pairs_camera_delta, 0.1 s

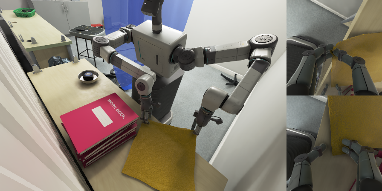R 30 139 770, 10 85 52, -40 51 -76, 40, tips 0 -29 146, 12 28 147, -12 28 146. L 271 189 673, -10 78 61, -41 53 -74, 0, tips 0 5 142, 12 -9 145, -12 -9 145. Camera 633, 11 -74 -67

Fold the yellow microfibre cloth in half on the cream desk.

R: position x=-12 y=-8 z=+9 rotation rx=+4.0 ry=-5.3 rz=+2.4 grip=+2 thumb thumb_x=+0 thumb_y=-3 thumb_z=+1 index index_x=+0 index_y=+1 index_z=+0 middle middle_x=+0 middle_y=+0 middle_z=+0 | L: position x=-3 y=-17 z=+20 rotation rx=+0.2 ry=-2.1 rz=-1.2 thumb thumb_x=+0 thumb_y=-18 thumb_z=-11 index index_x=+0 index_y=+18 index_z=-9 middle middle_x=+0 middle_y=+16 middle_z=-8
